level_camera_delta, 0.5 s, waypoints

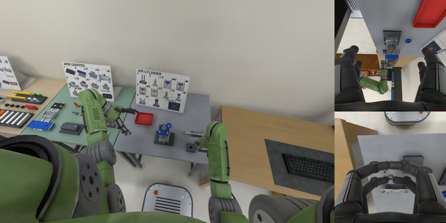R 228 765 261, -1 100 0, -99 -1 14, 0, tips 18 -5 129, 18 4 129, -18 12 131, -18 -11 131. L -217 633 379, 64 76 -10, 15 0 99, 126, tips 18 74 147, 18 -74 147, -18 -74 147, -18 74 147. Base. Camera 835, 0 81 59, 100 0 0

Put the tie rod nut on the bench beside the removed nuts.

R520560500500500499501t500518485i500472475m500469474r500531474 L500500500500500500500 B500500500
